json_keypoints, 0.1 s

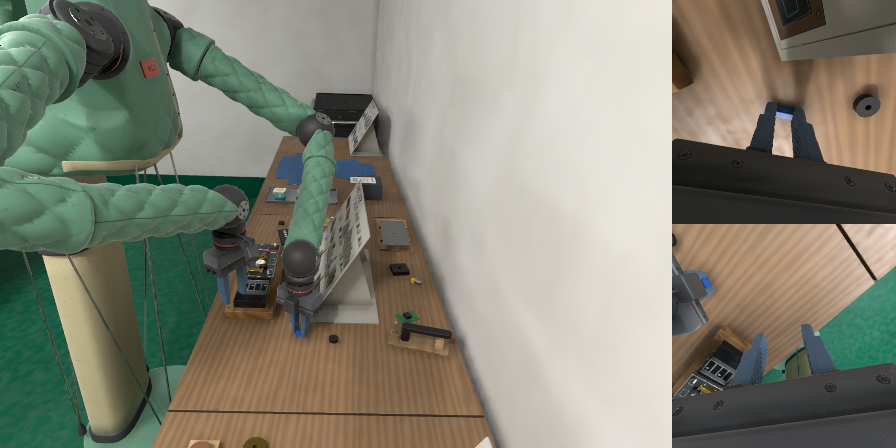R 396 -359 184, 0 0 -100, -54 -84 0, 40. L 536 -273 18, 0 0 -100, 84 -54 0, 19. Base. Camera 603 -1183 745, 1 91 -42, 100 0 3
{"right": {"points": [395.4, -359.2, 304.0, 412.1, -334.2, 184.0, 379.4, -384.6, 184.1]}, "left": {"points": [536.1, -273.0, 138.1, 552.0, -283.7, 18.1, 519.2, -263.0, 18.1]}, "base": [0.0, 0.0, 0.000]}

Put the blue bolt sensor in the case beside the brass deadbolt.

{"right": {"points": [395.4, -359.1, 304.1, 412.1, -334.1, 184.1, 379.4, -384.5, 184.1]}, "left": {"points": [535.9, -273.2, 144.5, 543.9, -278.9, 24.5, 527.0, -268.1, 24.5]}, "base": [0.0, -0.1, 0.000]}
